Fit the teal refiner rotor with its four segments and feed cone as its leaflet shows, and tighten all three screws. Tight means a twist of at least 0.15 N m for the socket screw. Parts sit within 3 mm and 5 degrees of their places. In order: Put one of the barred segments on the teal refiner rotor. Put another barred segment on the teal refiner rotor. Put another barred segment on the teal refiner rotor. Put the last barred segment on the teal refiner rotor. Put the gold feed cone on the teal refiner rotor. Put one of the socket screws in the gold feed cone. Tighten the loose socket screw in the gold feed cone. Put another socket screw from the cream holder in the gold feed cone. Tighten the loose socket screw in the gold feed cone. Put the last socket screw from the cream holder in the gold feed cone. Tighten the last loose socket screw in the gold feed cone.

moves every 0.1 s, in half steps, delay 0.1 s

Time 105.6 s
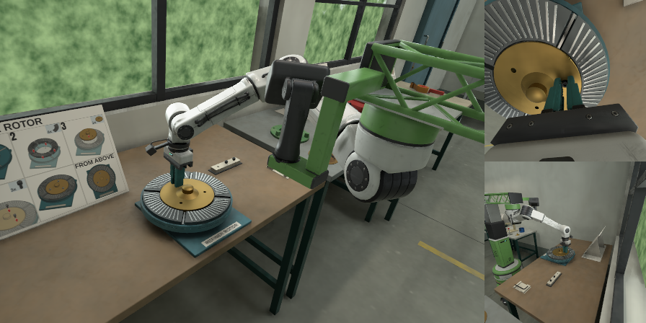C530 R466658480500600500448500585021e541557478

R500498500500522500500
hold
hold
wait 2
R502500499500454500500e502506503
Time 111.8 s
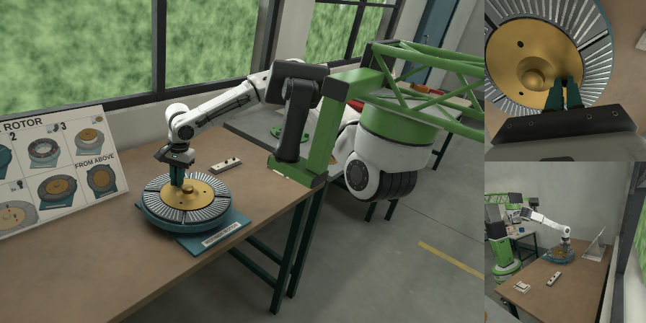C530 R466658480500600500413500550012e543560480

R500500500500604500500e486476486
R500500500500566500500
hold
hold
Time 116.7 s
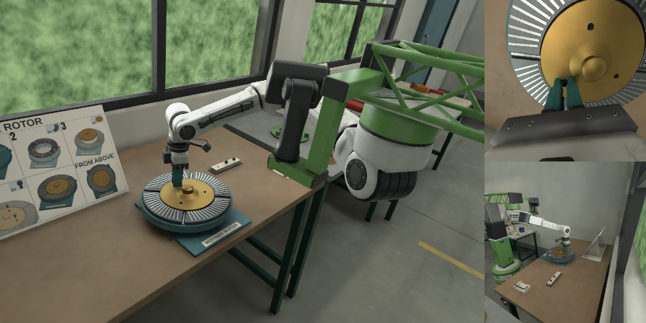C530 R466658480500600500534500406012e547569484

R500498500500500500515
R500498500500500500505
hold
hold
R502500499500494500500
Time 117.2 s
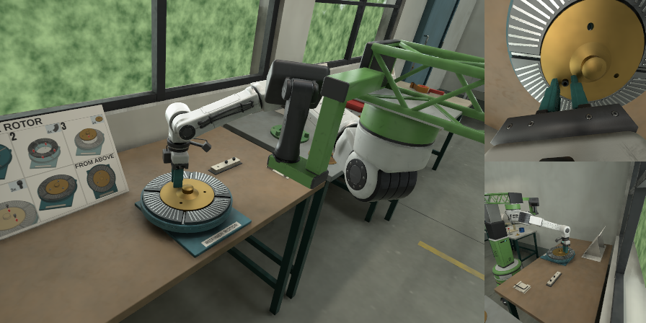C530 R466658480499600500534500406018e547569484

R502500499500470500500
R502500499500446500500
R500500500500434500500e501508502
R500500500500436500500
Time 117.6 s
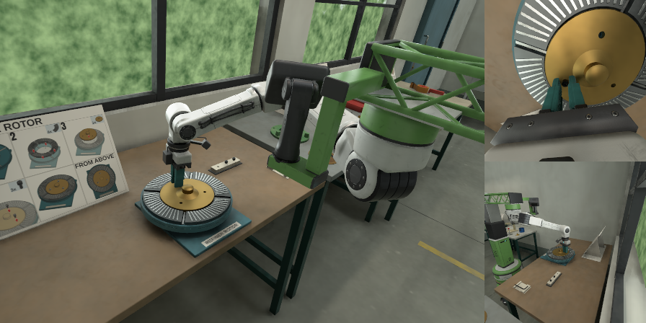C530 R466658480499600500564500423017e548571484

R499500498500460500500
R502500499500486500500
R500498500
R500498500500500500483
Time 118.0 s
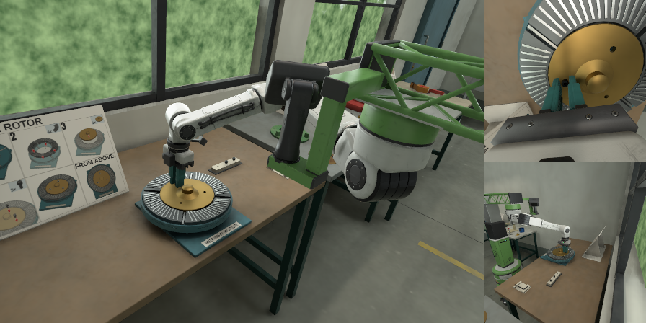C530 R466658480500600500576500436017e548571484

hold
hold
hold
hold
hold
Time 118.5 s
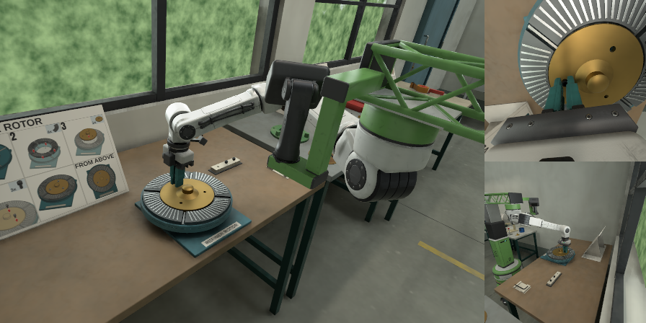C530 R466658480500600500577500436011e548571484

hold
hold
R500500500500540500500e496492498
R500500500500582500500
R500500500500598500500e495488496
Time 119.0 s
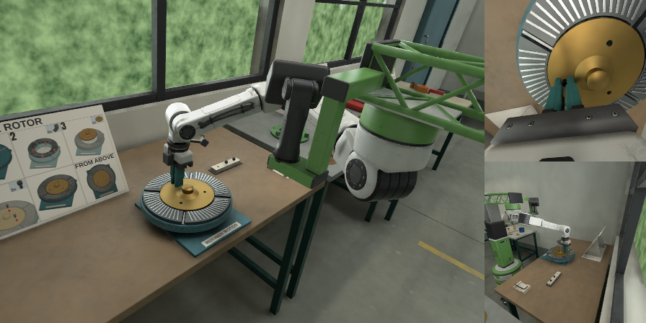C530 R466658480500600500554500416010e547570484

R500500500500598500500
R502500499500598500500e495488496
R502500499500598500500
R502500499500598500500e495488496
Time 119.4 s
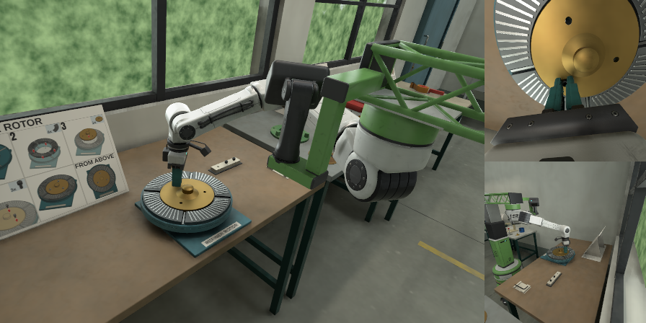C530 R466658480499600500483500401010e547568483

R502500499500598500500
R502500499500596500500e494486494
R502498499500596500500
R502498499500598500500e491486494
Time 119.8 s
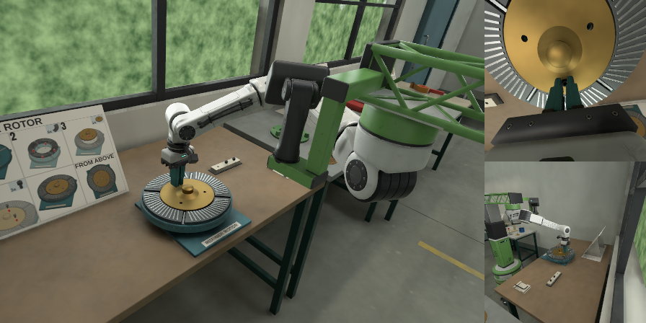C530 R466658480500600501422500438010e545565482

R501498497500600500500
R501498497498600501500e491486494
R500498500498594501500
R500498500500572500500e494488494
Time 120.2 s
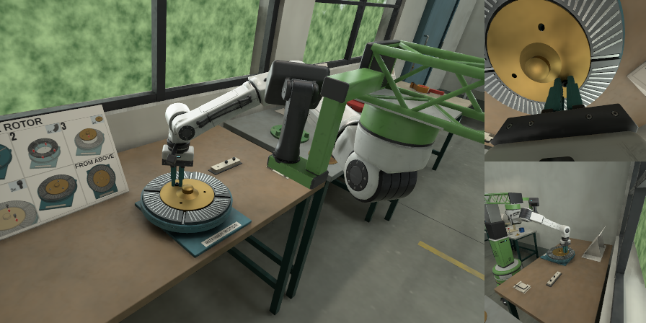C530 R466658480500600500400500505012e544562481

R500498500500548500500
R500498500500536500500
R501498502500532500500
R500498500500532500500e494490494
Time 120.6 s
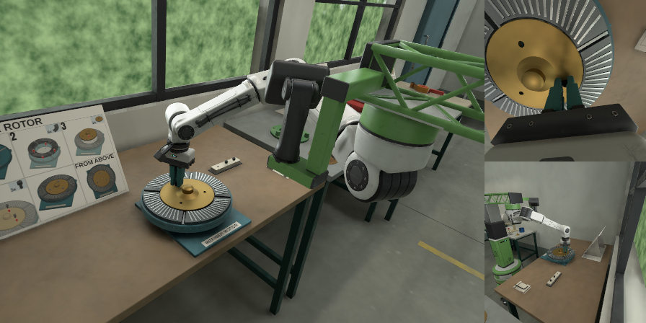C530 R466658480500600500407500536011e543561480

R500498500500530500500
R500498500500518500500
hold
hold
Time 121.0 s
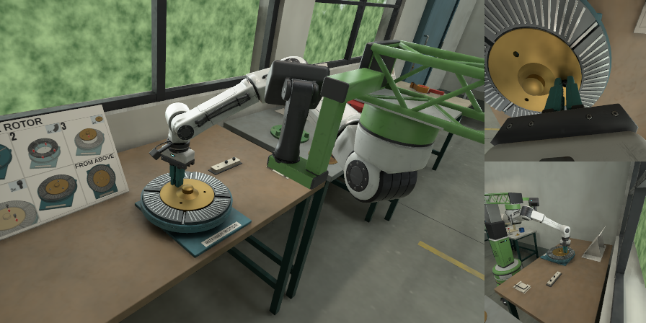C530 R466658480500600500413500549011e543560480

R500498500500500500515
R500498500500500500508
hold
hold
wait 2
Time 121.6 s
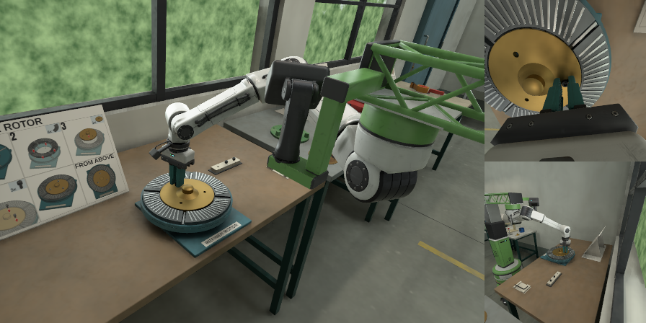C530 R466658480500600500413500549019e543560480

hold
hold
R502500499500462500500
R502500499500426500500e506510506
R501502502500414500500
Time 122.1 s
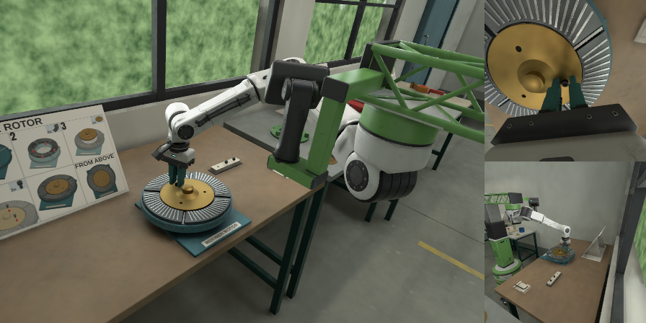C530 R466658480500600500403500524019e544561480

R500500500500414500500
R500500500500414500500e506512506
R502500499500418500500
R500500500500448500500
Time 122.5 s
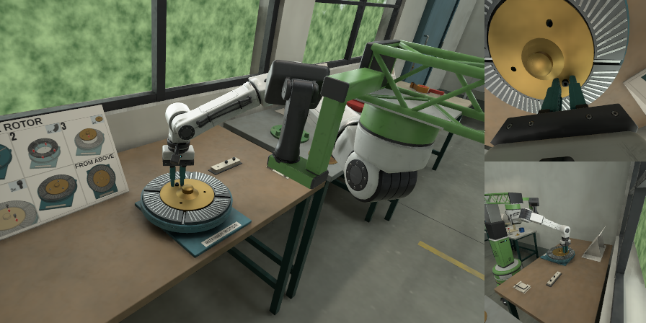C530 R466658480500600500408500461019e545564482

hold
hold
R499498498500500500481
hold
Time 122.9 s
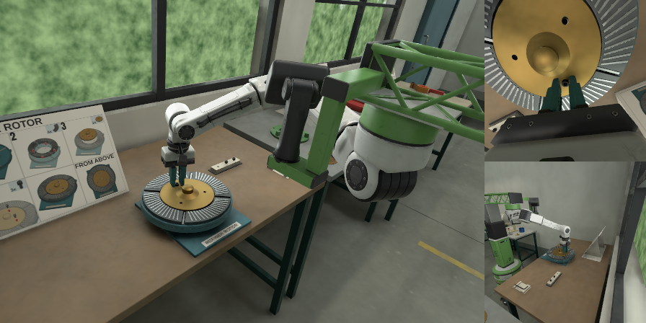C530 R466658480500600500411500454019e545565482

hold
hold
hold
hold
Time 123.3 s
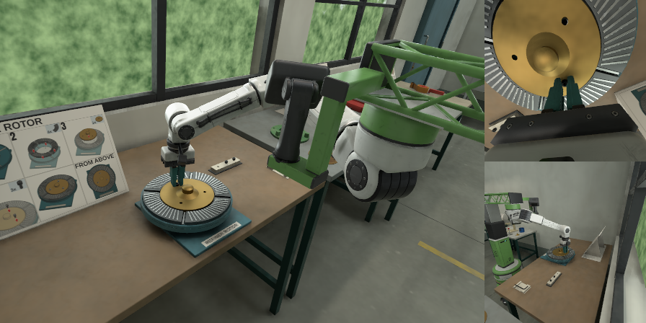C530 R466658480500600500411500454011e545565482

hold
hold
R500500500500546500500e497488495
R500500500500592500500
R500500500500496500500e500500500
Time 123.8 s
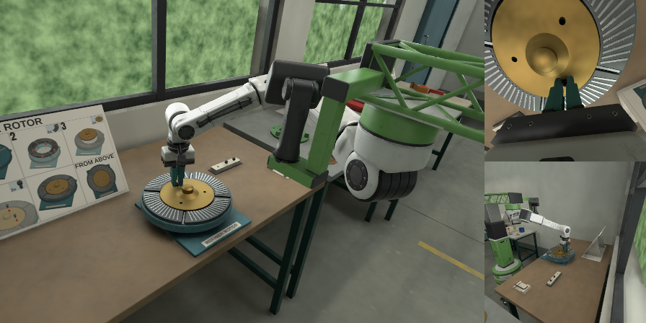C530 R466658480500600500403500475012e544563481

Re504504502
hold
hold
hold
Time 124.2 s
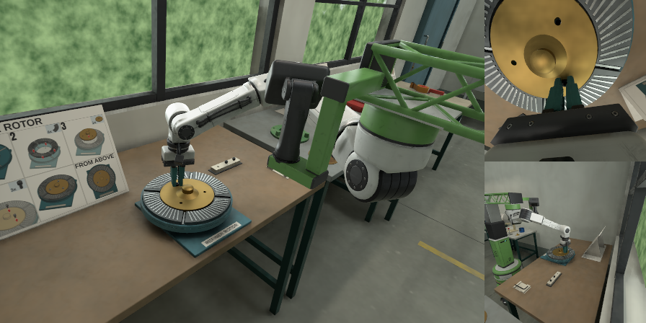C530 R466658480500600500407500463011e545564481

R500498500500500500514
R500498500500500500508
hold
hold
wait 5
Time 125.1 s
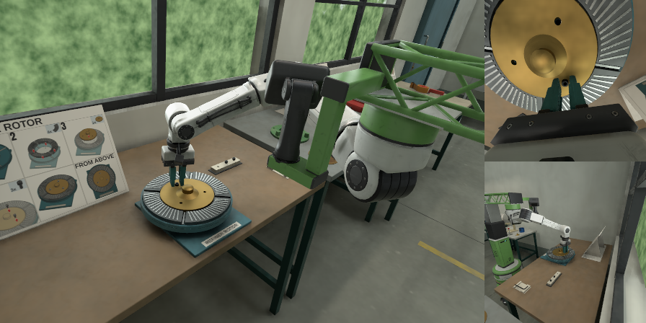C530 R466658480500600500407500463019e545564481

hold
R500498500500454500500
R500496500500408500500e506512506
R502496499500392500500
R501496497500390500500e506514506
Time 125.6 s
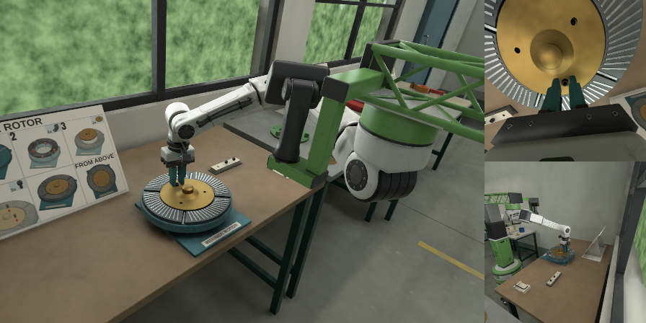C530 R466658480500600500431500427019e546566483

R500498500500390500500
R500494500500390500500e505510504
R500494500500390500500e504504502
R500496500500390500500
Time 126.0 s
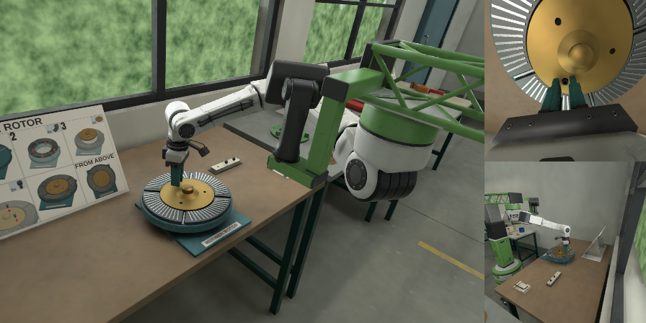C530 R466657480500600500507500400019e547568483

R500496500500390500500e504506502
R500496500501390502500
R500494500501390502500e507504503
R502494499502398499500
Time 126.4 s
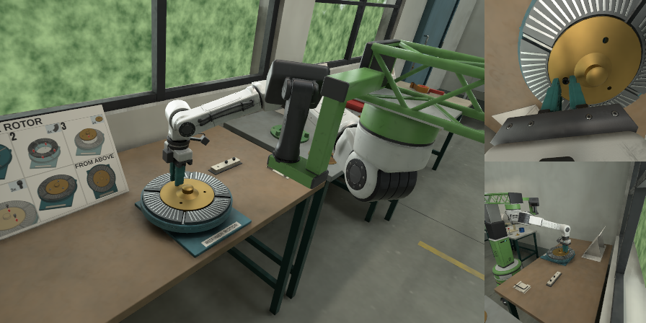C530 R466656480499600500578501438019e548570484

R500486500502434499500
R502480503500474500505
R511474517500490500500
R521472532500488500500
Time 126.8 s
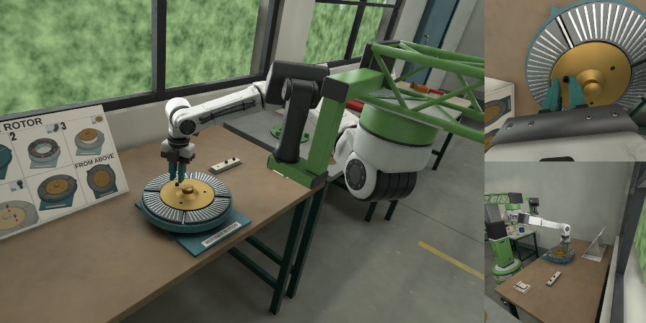C530 R467653480500600500597500474019e550569485

R533480553500478500500e535486510
R542492571500470500500e539494512
R547502582500466500500e543508515
R552508586499464498500e545514513
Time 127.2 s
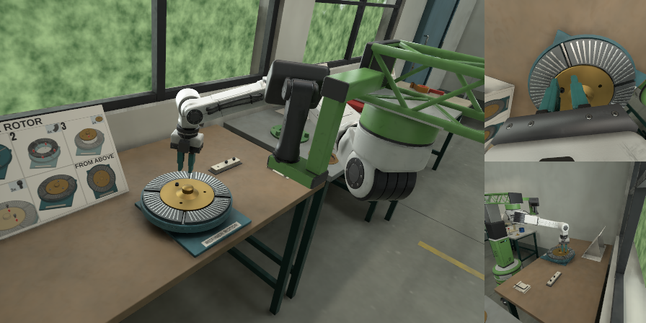C530 R474649493500600500600500492024e559569487

R553508587500462500500e539514512
R552508586500462500500e538518511
R552508586500462500500e534518508
R552508586500462500500e530516506
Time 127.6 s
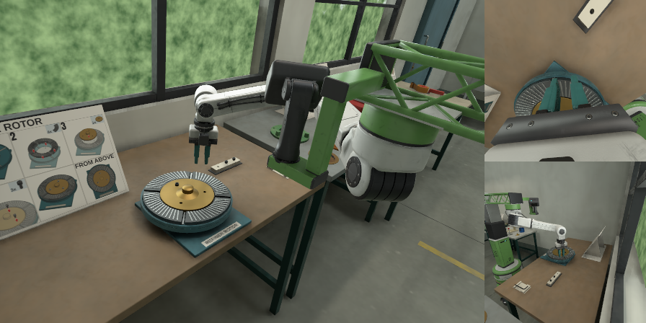C530 R485652512500600500598500521024e567572490

R552506586500462500500e521516506
R549508585500462500500e518518502
R549508585503462501500e512522504
R550510582503464501500e507522503
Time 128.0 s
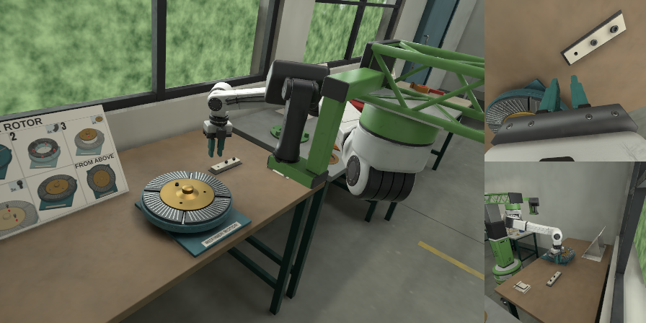C530 R497653531500600499588501547024e571576491

R543522568500470500500e498530501
R533530553500476500500e491530501
R519538533502484499500
R509538518
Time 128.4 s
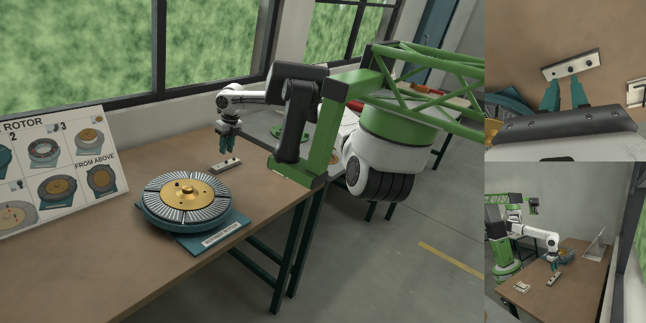C530 R505658545500600499576501565024e569583491

R502530506
R500514500501500502500
R500506500
hold
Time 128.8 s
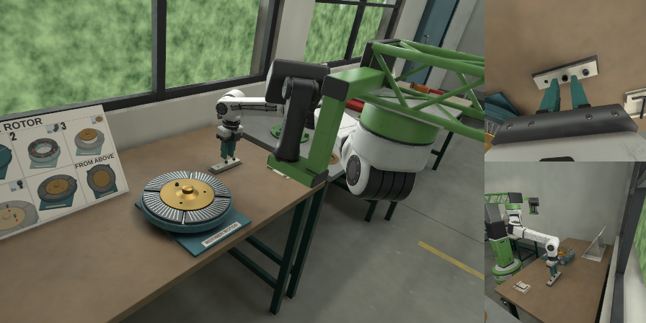C530 R505664546499600500575501566024e569586491

hold
hold
hold
R499504498
R499512498499500498500
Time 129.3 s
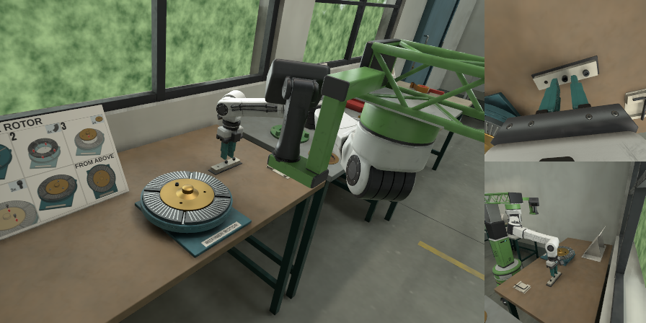C530 R505665546499600500575500566024e569586491

R499518498
R500520500
R500518500500498500500
R499512498
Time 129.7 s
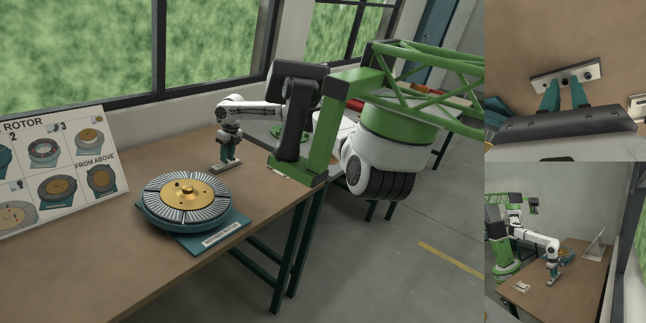C530 R505669546500600499575500566024e567589490

hold
R500500500
R500500500500500500483
hold
hold
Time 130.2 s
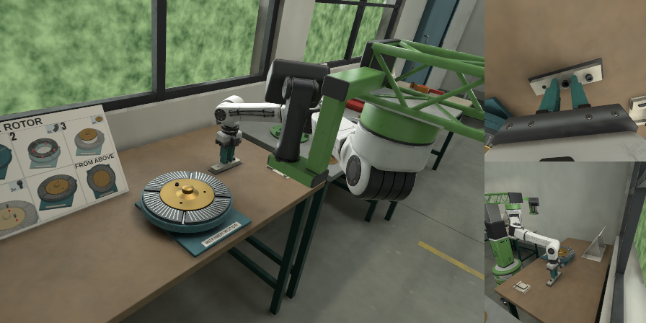C530 R505670546500600499575500566020e567589490

hold
hold
hold
hold
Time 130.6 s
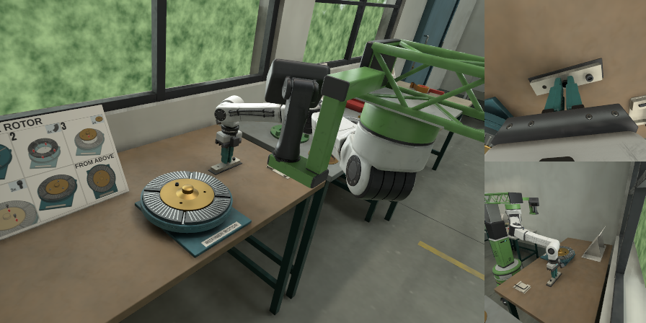C530 R505669546500600499575500566011e567589490

hold
R500494500
R500486500
R502472499e502476503
R502456499
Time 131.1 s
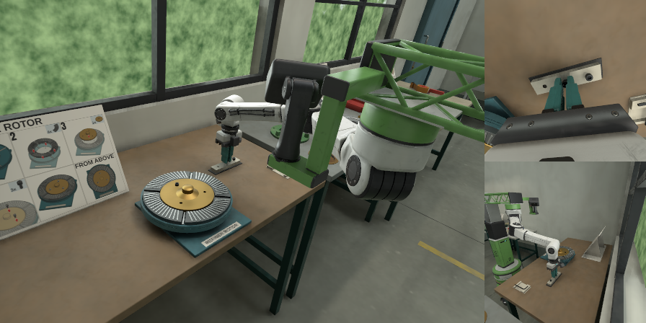C530 R505668546500600499575500566011e567587490

R500434500
R498422494
R494422480500494500500
R486436461500486500500e519450500
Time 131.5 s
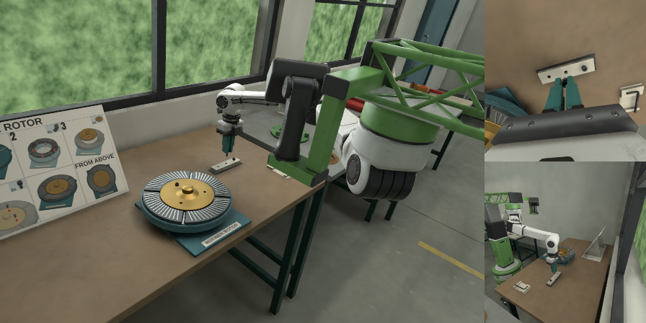C530 R505653545500600500574500567011e571578491

R477458436500480500500
R471478416499474498500
R466490405499470498500e513482498
R464498399498468501500e504482499
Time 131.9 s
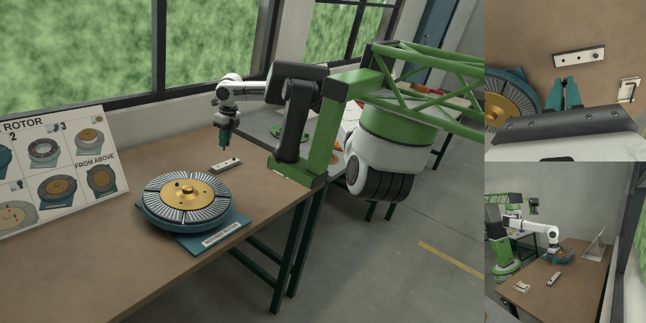C530 R499645530501600500562499579011e575571491

R464500399498466501500e499486498
R464500399498466501500e492490498
R463498397500468500500e482492498
R464496399500468500500e479494497
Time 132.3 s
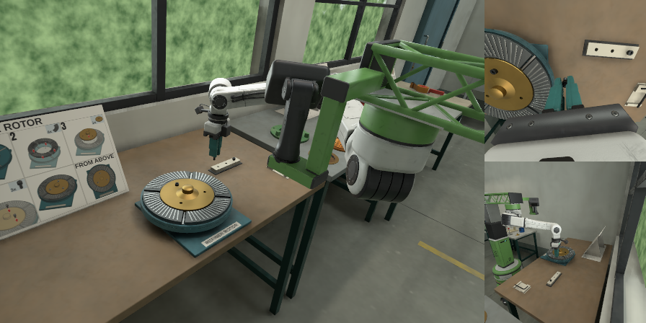C530 R492645508500600500541500591011e573568490

R464498399497468499500e473496496
R463498397497468499500e465496494
R463498397500468500500e460498493
R464498399500468500500e456498491
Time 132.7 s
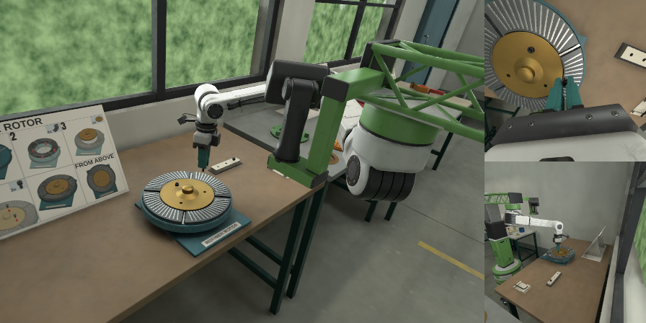C530 R484645485501600500517500599011e566567489

R465500401500468500500e452498489
R466502402500468500500e448498487
R471508416498472501500
R477518436498480501500
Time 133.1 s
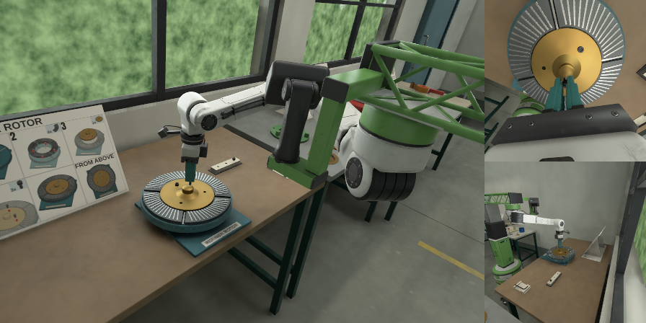C530 R476645464501600501493499600011e556567486

R486524461500488500500
R494526480500494500500
R497522492
R499512498
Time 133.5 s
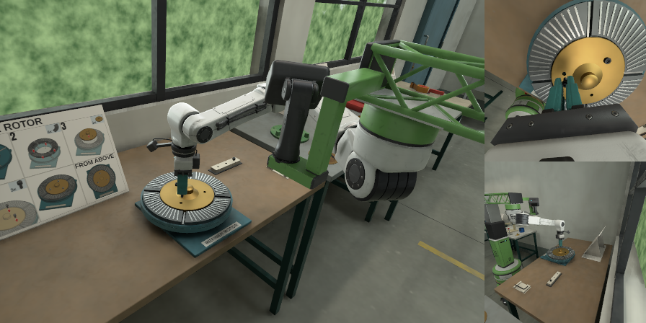C530 R474651457501600500485500599011e552572486

R500504500
hold
hold
hold
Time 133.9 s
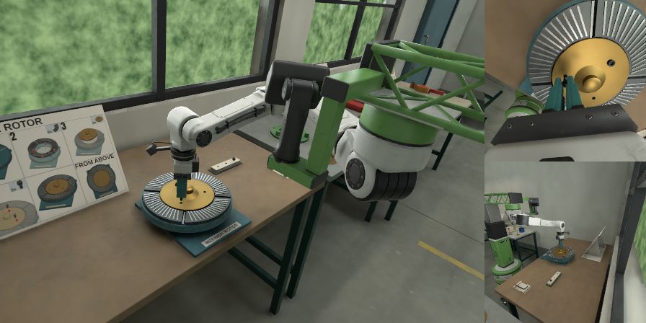C530 R473652457500600500485500599011e551572486

hold
R500500500
R500504500
R500508500500498500500
R500508500
R500508500
R500510500
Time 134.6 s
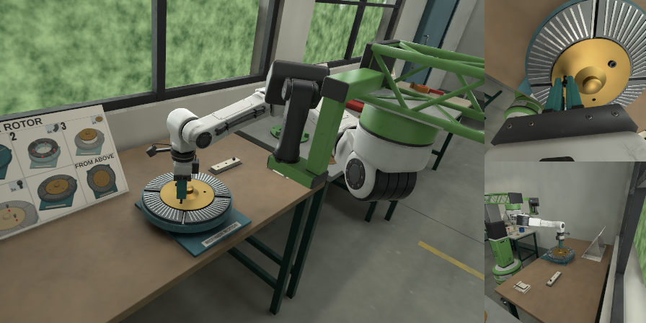C530 R473653457500600500484500599011e551573486

R500510500
R500508500
R500508500e493498497
R500508500
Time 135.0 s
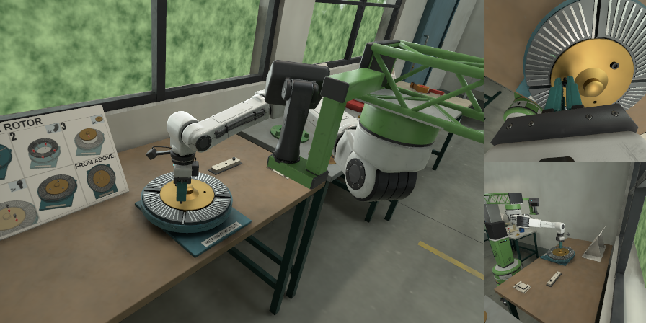C530 R473656457500600500484500599011e551574486

R500508500
R502508499
R500500500
hold
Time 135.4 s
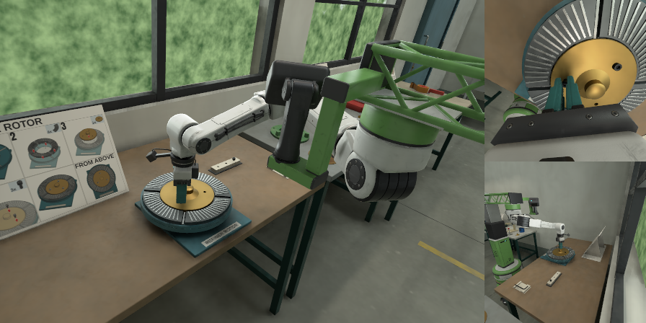C530 R473657457500600500484500599011e551574486

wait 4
R500500500500546500504
R500500500500590500500e500500500
R500500500500606500500
R500500500500608500500e500500500
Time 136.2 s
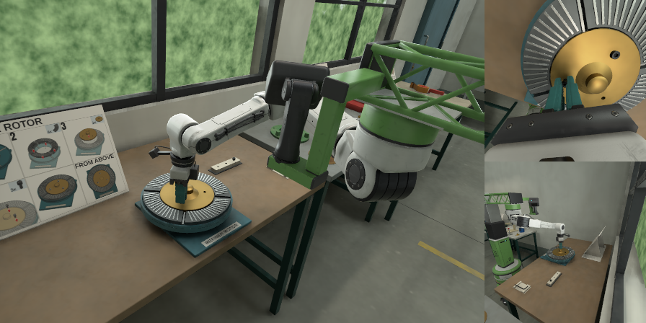C530 R473657457500600500527500596011e551575486

R500500500500608500500
R500500500500608500500e500500500
R500500500500608500500
R499500498500608500500e500500500
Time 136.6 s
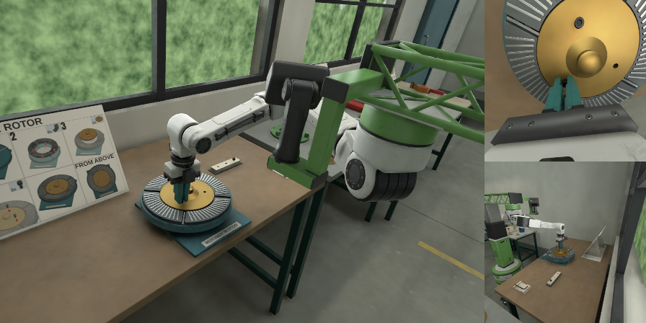C530 R473657457500600500589500546011e551575486

R499500498500608500500
R499500498500608500500e500500500
R499500498500608500500
R497500499500606500500e500500500
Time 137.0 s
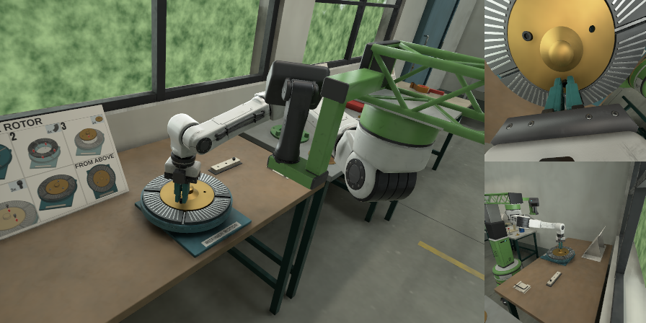C530 R474657457500600500595500467011e551575486

R497500499498606501500
R497500499501608502500e500500500
R497500499501608502500
R496500501501608502500e500500500
